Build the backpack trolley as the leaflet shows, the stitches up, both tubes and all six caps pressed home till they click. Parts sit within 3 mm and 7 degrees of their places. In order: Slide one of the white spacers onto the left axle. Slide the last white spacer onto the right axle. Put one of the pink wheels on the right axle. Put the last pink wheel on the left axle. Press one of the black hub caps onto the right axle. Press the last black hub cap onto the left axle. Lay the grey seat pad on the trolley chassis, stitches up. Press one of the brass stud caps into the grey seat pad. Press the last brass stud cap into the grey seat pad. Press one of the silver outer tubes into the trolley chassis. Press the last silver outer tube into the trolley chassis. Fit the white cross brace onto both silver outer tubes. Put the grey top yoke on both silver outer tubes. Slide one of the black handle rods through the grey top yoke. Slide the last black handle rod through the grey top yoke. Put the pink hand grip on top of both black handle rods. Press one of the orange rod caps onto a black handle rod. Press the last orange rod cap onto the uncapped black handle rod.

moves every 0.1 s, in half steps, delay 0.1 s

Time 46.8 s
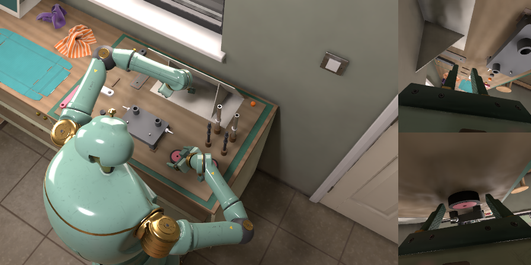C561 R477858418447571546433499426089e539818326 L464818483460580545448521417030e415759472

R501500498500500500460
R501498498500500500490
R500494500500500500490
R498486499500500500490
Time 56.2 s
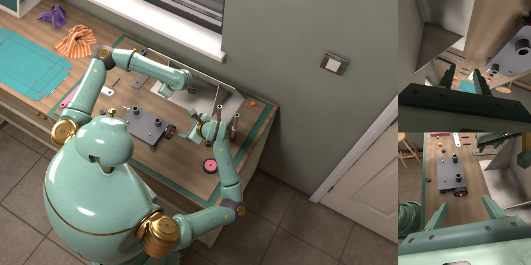C561 R491811430448569550552479583081e534815345 L465818480463582543449521417070e415759472

R562438465 L533502418483500475525
R571458460 L540502404477500468500
R582474456 L544502399476500467500
R588492452 L542504400476500467500
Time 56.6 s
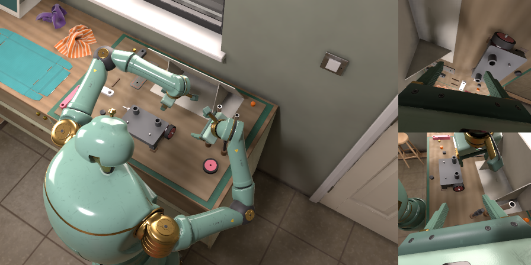C561 R506802422448569550552479583081e541807338 L473819462481593531453519414095e416761472

R589508451e519498440 L542504398476500467500
R586528452 L542502398476500465500
R578548455 L543500397476500465500
R569560461 L543500397476500467500
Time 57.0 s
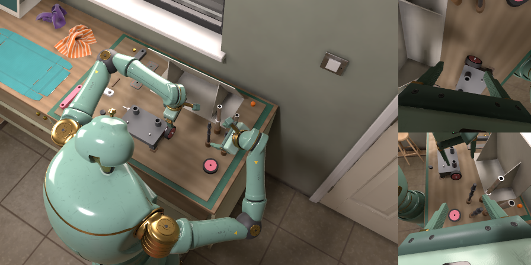C561 R524807412448569550552479583081e544808325 L482819441504599516457516411095e418766472

R557564467 L542502398476500467500
R542554475 L544512408476500465500
R525536485 L551526418475500464500
R512518492 L558542432475502464500
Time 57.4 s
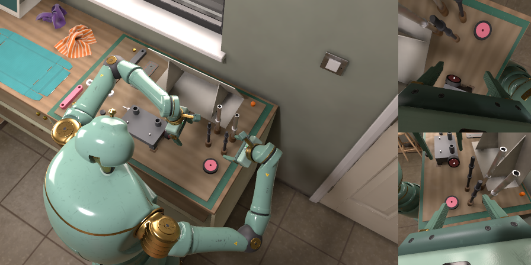C561 R533817407448569550552479583081e544810318 L490821424525597502460512409095e422772471

L563556445476502465500
L566566451476500465500
L567568454476500465500
L564564457476500465500
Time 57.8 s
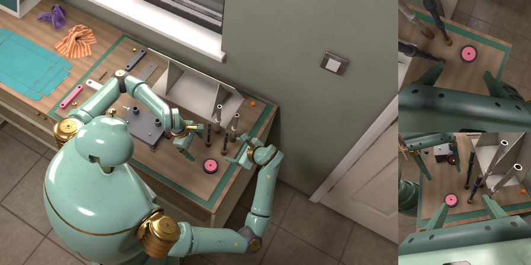C561 R534819407448569550552479583081e544811316 L503833412547587486462506408095e424792469

L557556462479500468500
L545544470483500475500
L531532481489500482500
L517518488494500489500
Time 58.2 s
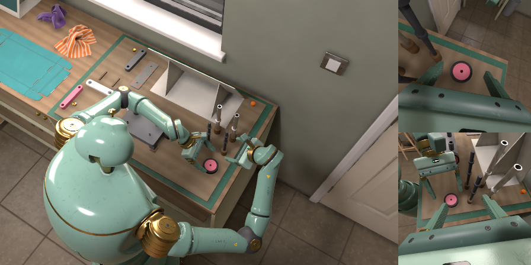C561 R534819407448569550552479583081e544811316 L515844405563573475462500407095e423813462

L506508496
hold
hold
R500500500
L502506501
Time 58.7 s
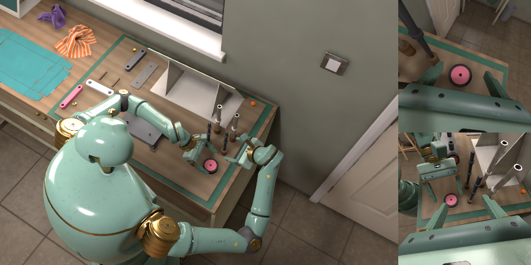C561 R534819407448569550552479583081e544811316 L516845404565572474462500407095e422815461

L505518504
L506530505
L505536504
L503536503499500497500
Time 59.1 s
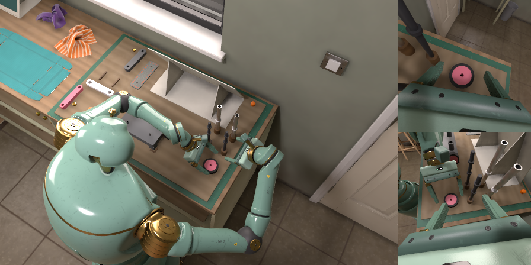C561 R534819407448569550552479583081e544811317 L517850405565572474462500407095e421817460

L501532503
L500526500
L500518500
L498512499
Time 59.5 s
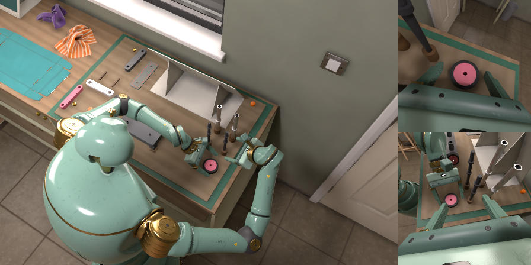C561 R534819407448569550552479583081e544811317 L517856406565571474462500407095e420820459

hold
hold
L500498500
L500498500500500500460
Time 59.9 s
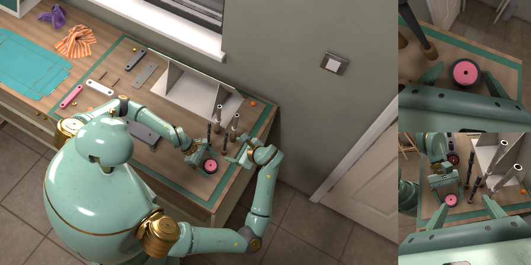C561 R534819407448569550552479583081e544811317 L517857406565571474463500407095e420821459

L500498500500500500460
L498498499500500500460
L498498499500500500490
L498494499500500500490
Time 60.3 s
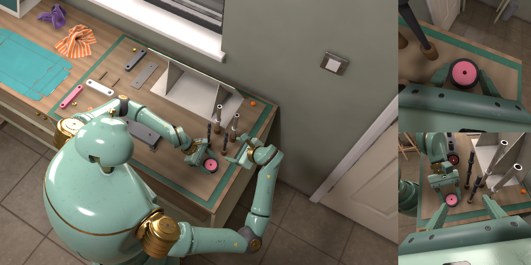C561 R534819407448569550552479583081e544811317 L517857406565571474463500407067e420821459

L500486500500500500490
L500472500
L498458499
L498454499
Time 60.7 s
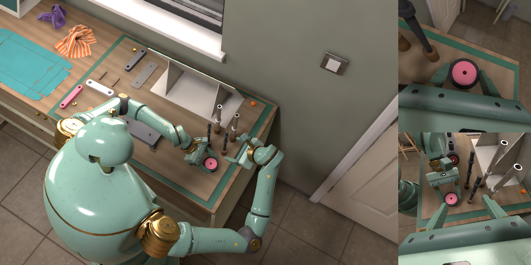C561 R534819407448569550552479583081e544811317 L517852406565571474463500407067e421818460

L500464500
L500478500
hold
hold
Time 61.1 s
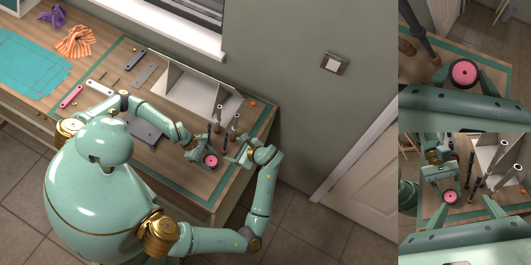C561 R534819407448569550552479583081e544811317 L517847406565571474463500407067e422815461

hold
L479472512491498505500
L457444526480494511500e464470534
L440424539466476517500
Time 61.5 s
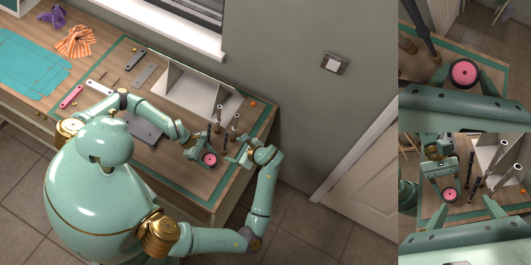C561 R534819407448569550552479583081e544811316 L513842409564571470465493407067e418812465

L435420545457460522500
L434424549454450523500
L431434550453446525500
L425450553451444526500
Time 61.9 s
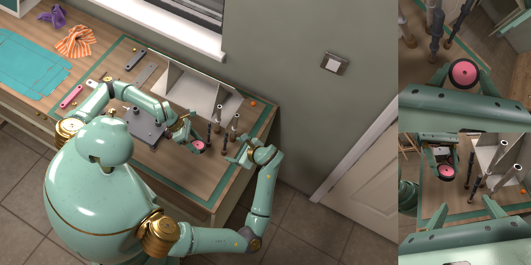C561 R534819407448569550552479583081e544811316 L499827418563571469500460408067e405803473

L420466558450444528500
L415480560448444527500
L412490561448444527500
L411496560448442527500
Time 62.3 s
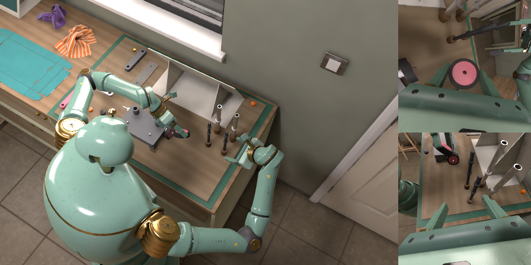C561 R534819407448569550552479583081e544811316 L482822431563571468542434437067e382797476

L412498561447442529500
L410498562447442529500
L409498564448442527500
L409500564448440527500
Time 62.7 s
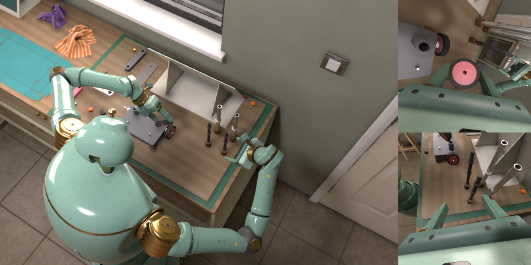C561 R534819407448569550552479583081e544811316 L463822443563571467571431487067e357789471

L409502564448440527500
L410502562447442529500
L412500563447442529500
L411500565448442527500
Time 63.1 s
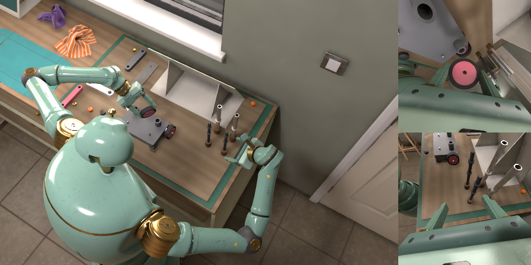C561 R534819407448569550552479583081e544811316 L444823455563570468576451542067e339778461

L410500562448442527500
L408504561451446526500
L411514560456452524500e467472461
L417532556467466518500e482486476
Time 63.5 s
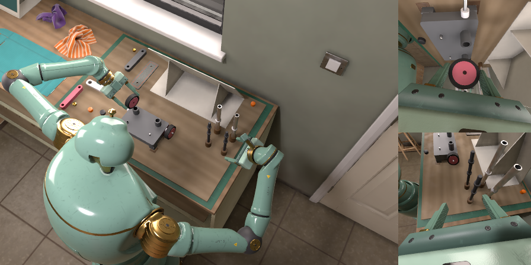C561 R534819407448569550552479583081e544811317 L426824467563570468558485580067e330770451

L425550549476480513500
L436562543485494509500
L448566538493500506500
L464552530498502504500
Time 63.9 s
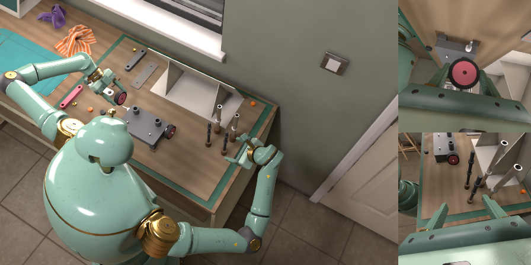C561 R534819407448569550552479583081e544811316 L412835477562570464552499585067e330770451

L476532518499502502500
R499498497 L489514506
hold
hold
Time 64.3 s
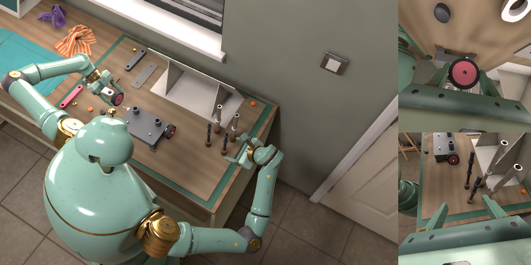C561 R534819407448569550552479583081e544811316 L409840479561570463553500585067e331772452

L500498500
hold
hold
L500498500
L502498501
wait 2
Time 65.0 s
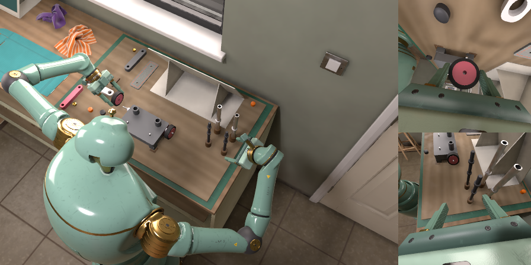C561 R534819407448569550552479583081e544811316 L410840479561570463553500585067e331772452

hold
L500508500
L501520503
L502534501
L504544502
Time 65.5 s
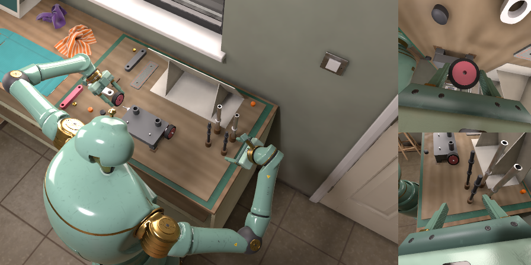C561 R534819406448569550552479583081e544811316 L410842480561570463553499585067e332773453

L504546500
L505542498
L507530494
L510516492
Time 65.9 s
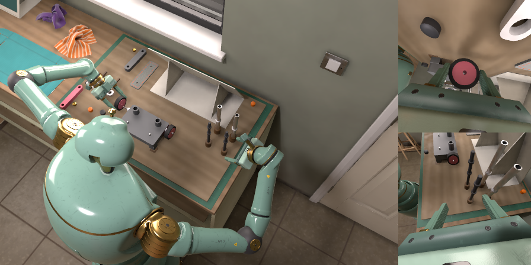C561 R534819407448569550552479583081e544811316 L411852480561570463553500585067e334776456

L513504491
L510500492
L510498493
hold
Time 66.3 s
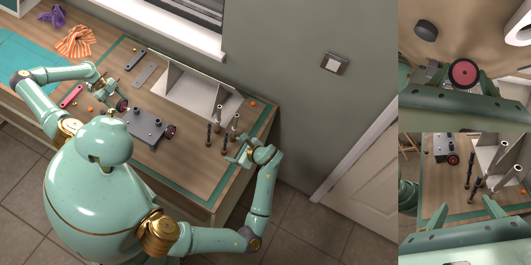C561 R534818407448569550552479583081e544811317 L412853479561571463552499585067e335777457

hold
L503498497
L499498502
L493490506
L488480508
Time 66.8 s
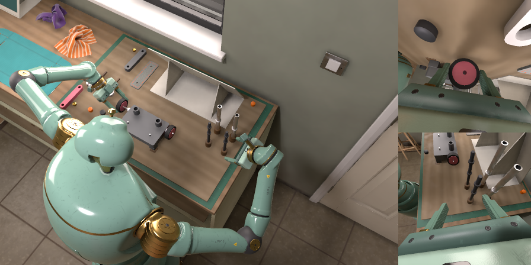C561 R534819406448569550552479583081e544811316 L412853479561570463553500585067e335777457

L489468506
L495460502
L498456499
L500456500
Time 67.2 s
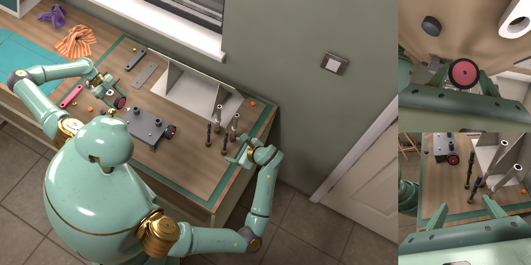C561 R534819407448569550552479583081e544811316 L410846480561570463553499585067e333774454

L500464500
L499474502
hold
hold
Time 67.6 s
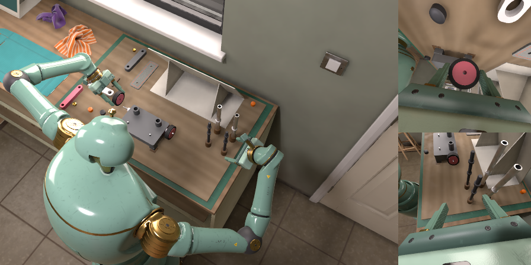C561 R534819407448569550552479583081e544811316 L410840480561570463553499585067e332772453

hold
hold
L499508497
L500518496
L500532496
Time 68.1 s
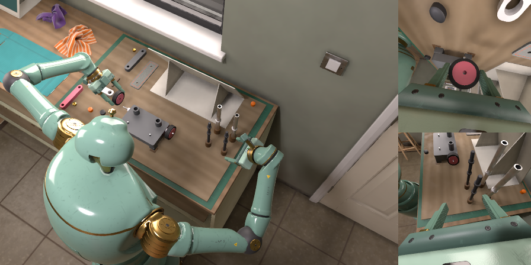C561 R534819407448569550552479583081e544811316 L410841480561570463553499585067e332773454

L502542496
L503546495
L503544493
L506530492
